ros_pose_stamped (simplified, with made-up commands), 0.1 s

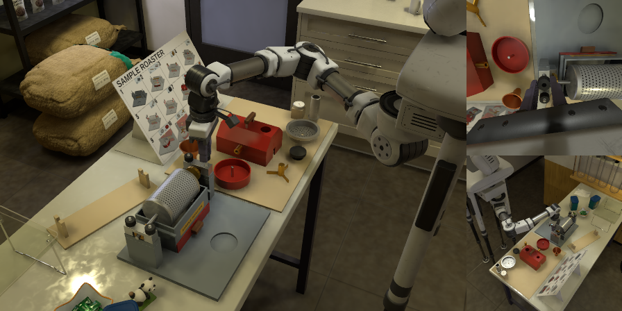R 683 200 167, 0 0 -100, -32 95 0, 24. Base. Camera 73 991 947, 43 -66 -62, -84 -55 0
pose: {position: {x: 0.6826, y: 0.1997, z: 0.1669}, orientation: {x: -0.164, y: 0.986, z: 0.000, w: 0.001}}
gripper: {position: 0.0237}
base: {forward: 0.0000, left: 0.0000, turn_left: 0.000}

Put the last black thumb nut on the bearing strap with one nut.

pose: {position: {x: 0.6828, y: 0.1997, z: 0.1640}, orientation: {x: -0.192, y: 0.981, z: -0.002, w: -0.003}}
gripper: {position: 0.0000}
base: {forward: 0.0002, left: 0.0000, turn_left: 0.000}
